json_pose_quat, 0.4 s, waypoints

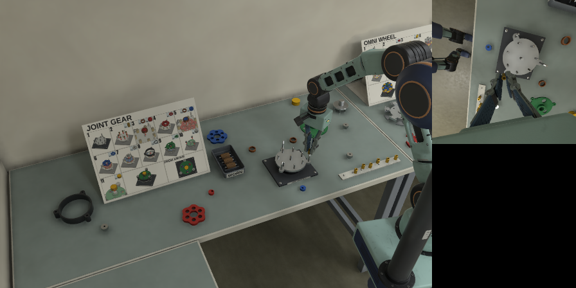R 516 151 135, 1 0 -100, 77 64 0, 11. Base. Camera -590 662 1224, 73 -11 -67, -16 -99 -2
{"arm": {"position": [0.516, 0.151, 0.135], "rotation": [0.004, 0.425, 0.905, -0.001], "gripper": 0.011}, "base": [0.000, 0.000, 0.000]}

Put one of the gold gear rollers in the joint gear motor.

{"arm": {"position": [0.521, 0.170, 0.123], "rotation": [0.006, 0.428, 0.904, 0.003], "gripper": 0.000}}
